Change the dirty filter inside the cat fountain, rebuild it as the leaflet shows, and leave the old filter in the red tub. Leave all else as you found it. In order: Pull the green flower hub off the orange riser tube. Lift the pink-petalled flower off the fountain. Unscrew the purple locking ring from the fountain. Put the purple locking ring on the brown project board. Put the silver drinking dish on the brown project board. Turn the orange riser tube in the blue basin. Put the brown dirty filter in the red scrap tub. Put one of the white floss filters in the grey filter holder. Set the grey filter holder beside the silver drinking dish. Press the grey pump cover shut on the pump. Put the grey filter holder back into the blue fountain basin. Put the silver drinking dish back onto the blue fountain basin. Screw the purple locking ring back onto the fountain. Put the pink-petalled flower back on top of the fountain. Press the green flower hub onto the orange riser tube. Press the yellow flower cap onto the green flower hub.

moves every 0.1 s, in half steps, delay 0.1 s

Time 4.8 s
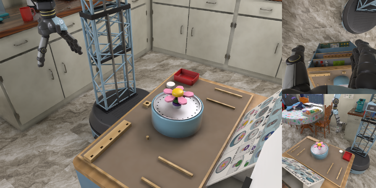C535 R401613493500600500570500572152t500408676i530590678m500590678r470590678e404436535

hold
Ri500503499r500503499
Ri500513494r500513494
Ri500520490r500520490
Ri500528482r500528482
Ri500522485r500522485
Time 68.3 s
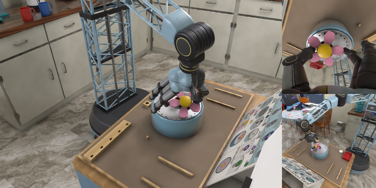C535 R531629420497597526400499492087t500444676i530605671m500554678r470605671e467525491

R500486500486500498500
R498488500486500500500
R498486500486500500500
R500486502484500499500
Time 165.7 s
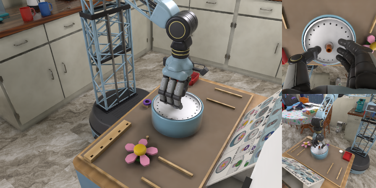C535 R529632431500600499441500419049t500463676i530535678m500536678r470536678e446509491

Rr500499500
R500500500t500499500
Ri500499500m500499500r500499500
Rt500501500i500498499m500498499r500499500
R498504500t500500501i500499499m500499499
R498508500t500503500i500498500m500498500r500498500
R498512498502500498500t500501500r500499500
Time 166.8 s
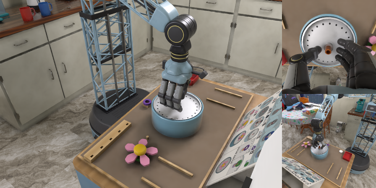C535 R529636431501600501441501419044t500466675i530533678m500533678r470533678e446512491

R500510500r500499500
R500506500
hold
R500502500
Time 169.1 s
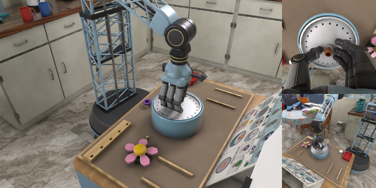C535 R529638431501600500441501419032t500470676i530525678m500526678r470526678e447513491

Rt500506498i500499499m500499499r500499499
Rm500498500r500497499
Rt500506498i500497499m500497500r500497500
Rt500505499m500496500
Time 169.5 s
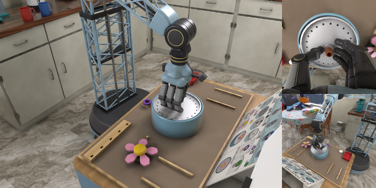C535 R529638431501600500441501419031t500473675i530525677m500527678r470524677e447513491

Rt500505499r500498500
Rm500495499
Rt500506499i500499500
R500498502r500499500
Ri500498500m500495499
R502496502m500494499r500499500
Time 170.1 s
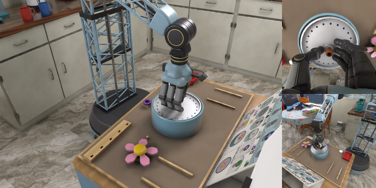C535 R529638431501600500441501419030t500474675i530522677m500527678r470522677e447513491

R502494500r500499500
R500492500i500499500m500493498
R500492500m500492498r500499500
R500492502r500499500
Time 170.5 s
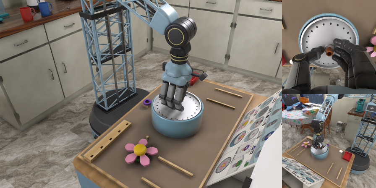C535 R529637431501600500441501419030t500474675i530521677m500527678r470521677e447512491

R500494502
hold
R500498500t500504499
hold
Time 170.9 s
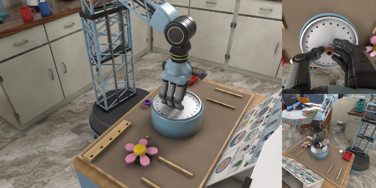C535 R529636431501600500441501419030t500474675i530521677m500527678r470521677e447512491

hold
Rt500504499m500493498
Ri500501500r500501500
Rt500503499
hold
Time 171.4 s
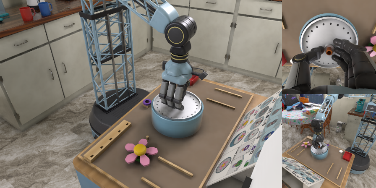C535 R529636431501600500441501419030t500474676i530521677m500527678r470521677e447512491

R500498502500500502500t500505499i500499500
R502496502497500504500t500506498m500492498r500499500
R504494503495500503500
R504492503
R500490502498500502500r500499500
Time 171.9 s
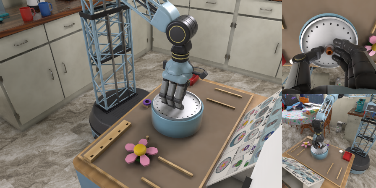C535 R529636431499600499441498419030t500474675i530521677m500527678r470521677e448510491

R500490500m500491498
R500488500
R502488500
R500486500
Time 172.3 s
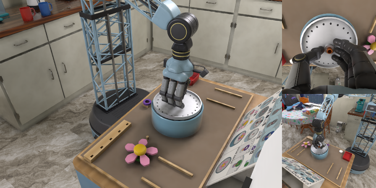C535 R529634431498600498441497419030t500474675i530520677m500527679r470520677e447508491

R500486500
R500486500
R500486500
R500488500
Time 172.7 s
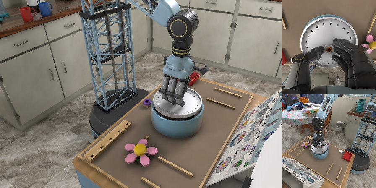C535 R529631431498600498441497419030t500474675i530520677m500527679r470520677e447507491

R500486500
R500486502
R500486500
R500486500
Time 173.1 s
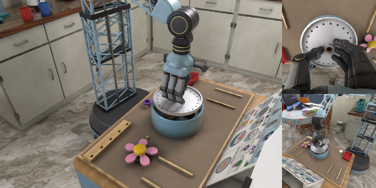C535 R529629431498600498441497419030t500474675i530520677m500527679r470520677e447505491

R500486500
R500486500
R498486500
R498486500
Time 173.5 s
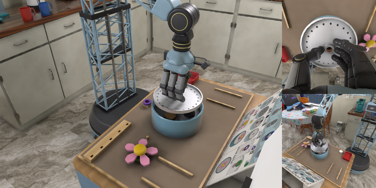C535 R529626431498600498441497419030t500474675i530520677m500527679r470520677e446503491

R500488502
R500488502
hold
R500494500t500505499i500499500m500490497
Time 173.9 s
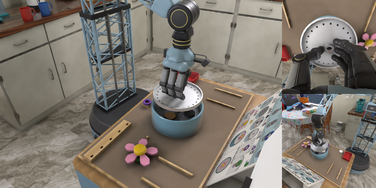C535 R529624431498600498441497419030t500474675i530520677m500527679r470520677e446502492

hold
hold
hold
R509498506
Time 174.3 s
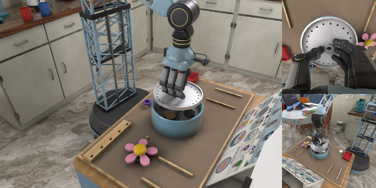C535 R529624431498600498441497419030t500473676i530520677m500526678r470520677e446502492

R520496514
R529494519
R531494520
R535494520
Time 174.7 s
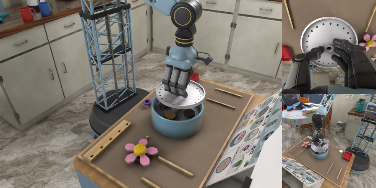C535 R533623434498600498441497419030t500473676i530520677m500526678r470520677e448501491

R537496523
R540494525
R542496526
R546496526
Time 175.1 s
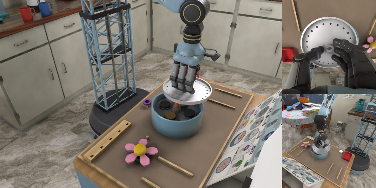C535 R541622439498600498441497419030t500473676i530520677m500526678r470520677e453500491

R546500528
R548500529
R552502529
R554504530
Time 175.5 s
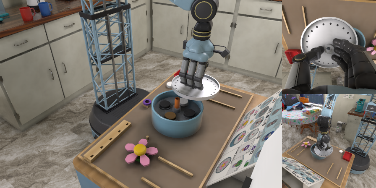C535 R550622444498600498441497419030t500473676i530520677m500526678r470520677e460500490

R556504530
R556504530
R556504530
R554506530e536514500
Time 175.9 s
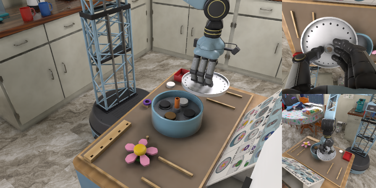C535 R562624451498600498441497419030t500473676i530520677m500526678r470520677e469501490

R552506529
R550508529
R552508529
R551516531
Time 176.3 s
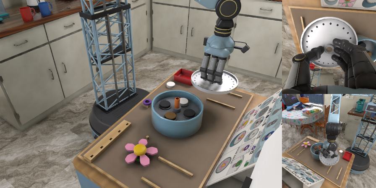C535 R572625456498600498441497419030t500473676i530520677m500526678r470520677e477503491

R553522532
R551530531
R547534531
R540536527
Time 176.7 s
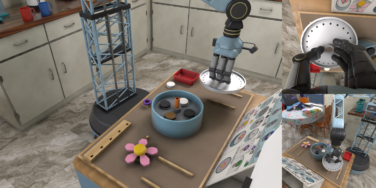C535 R583630463498600498441497419030t500473676i530520677m500526678r470520677e487508492

R529538521
R518536513
R511538508
R505538505
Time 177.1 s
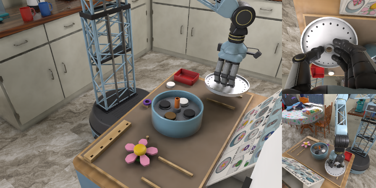C535 R588638467498600498441497419029t500473676i530520677m500526678r470520677e492513493

R504540503
R502538502
R501538504
R500536502
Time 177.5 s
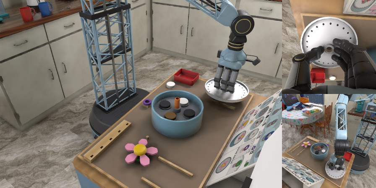C535 R589647467498600498441497419029t500473676i530520677m500526678r470520677e494519494

R500532502
R500520502
hold
hold
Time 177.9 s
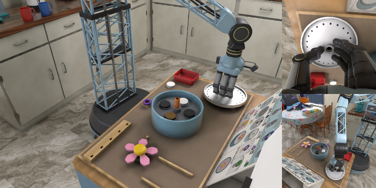C535 R589652468498600498441497419029t500473676i530520677m500526678r470520677e495522494

hold
hold
R500502500
R500506500
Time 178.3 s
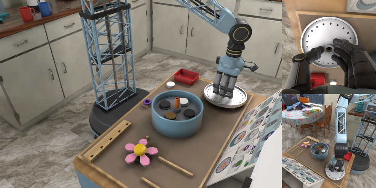C535 R589652467498600498441497419029t500473676i530520677m500526678r470520677e495522494

R500508500
R500506500
R500504500
R500504500
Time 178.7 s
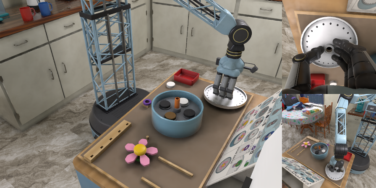C535 R589654467498600498441497419029t500473676i530520677m500526678r470520677e496523494

R500504500
R500504502
R500498500
hold
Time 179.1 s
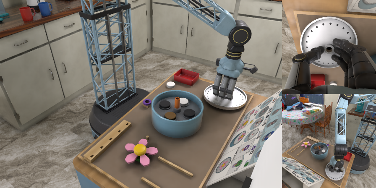C535 R589654467498600498441497419029t500474676i530520677m500526678r470520677e496523494

hold
R500500502
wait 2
Rm500491497r500499500
Rt500503499m500496499
R500498500t500499500m500500501r500501500
Ri500501500m500501500
Rt500499500r500502500
Rt500499500i500502500m500501499r500502500
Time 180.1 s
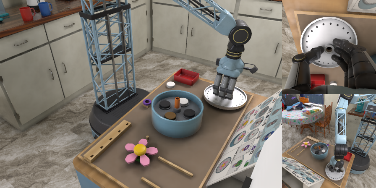C535 R589654467498600498441497419032t500472676i530520677m500528679r470521677e496523494

Rt500498500i500503500m500502500r500503500
Rt500494500i500507500m500505500r500507500
Rt500492500i500511501m500507500r500510501
R500496500t500499500i500505501m500500499r500504501
R498488500t500498500i500505501m500501499r500505501
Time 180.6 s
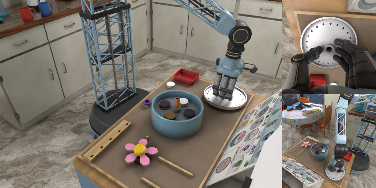C535 R589654467498600498441497419043t500467676i530528677m500533679r470529677e496523494

R498478498t500498500i500504501m500501500r500503501
R498470498t500494500i500507500m500505500r500507500
R500466498t500498500i500503500m500502500r500502500
R498464498502500500500t500496500i500504500m500504500r500504500
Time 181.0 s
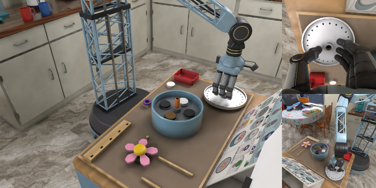C535 R589650467498600498441497419047t500464676i530534678m500534678r470533678e494519494

R498466500t500494500i500506500m500506500r500506500
R498478498t500491500i500509500m500509500r500510500
Rm500507500r500508500
hold
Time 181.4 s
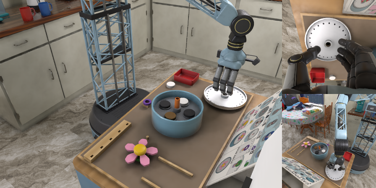C535 R589644467498600498441498419060t500458676i530540678m500541678r470540678e493516493

hold
Rt500498500i500503500m500501500r500503500
Rt500490503i500513501m500510502r500513501
Rt500473505i500544499m500526504r500544499
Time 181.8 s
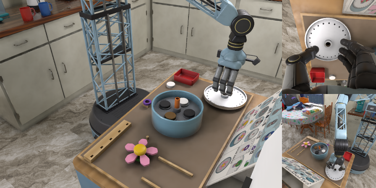C535 R589644467498600499441498419069t500453677i530546678m500545679r470546678e493516493

Rt500463502i500558493m500534502r500558493
Rt500463498i500559484m500533499r500559484
Ri500542480m500525496r500541480
Ri500522486r500521487
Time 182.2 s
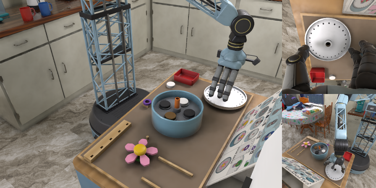C535 R589644467498600499441498419147t500414678i530612667m500584680r470613667e493516493

Rt500492497i500512490r500511491
Rt500496498r500506494
R498496500500502500500t500500499m500498500
R496482497500506500500t500501500m500498501r500502498
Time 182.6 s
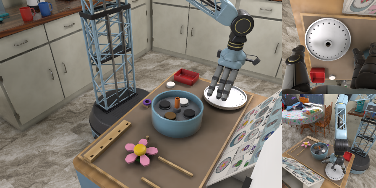C535 R588644467498600499441498419152t500409676i530624657m500590678r470623658e493516493

R494466497500508498500t500504502i500498502m500492503r500499502
R491454494500510498500t500501500i500501500m500499500r500501500
R487452494500510498500t500504499m500497499
R486450489502512498500t500507499m500496498
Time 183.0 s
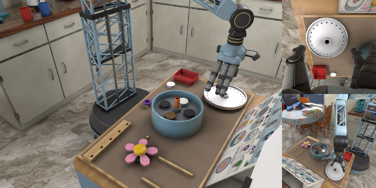C535 R587636465499600498435498424150t500412677i530625657m500585679r470625657e490510492

R484452489502514498500t500509499m500492499
R480454484502514498500t500510499m500490499
R476462486502516500500t500509500m500489500
R469468482502520500500t500507500m500489500
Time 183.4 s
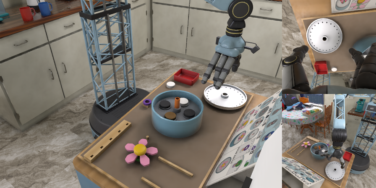C535 R583627463500600500428500431128t500423676i530625657m500574678r470625657e484504492

R463472477500526500500t500506500m500489500
R456476472500528500500t500506500m500489500
R449478469500530500500t500507500m500489500
R441478465500530500500t500508500m500489500
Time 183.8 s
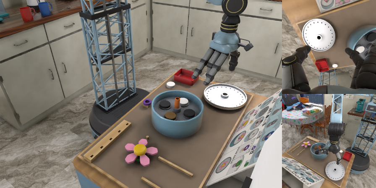C535 R574622457500600499416500446108t500430676i530625657m500561678r470625657e477499491

R436480462500530500500t500508500m500488500
R432484460502530500500t500509500m500488500
R432490460502530500500t500509500m500488500
R434492460500530500500t500509500m500489500
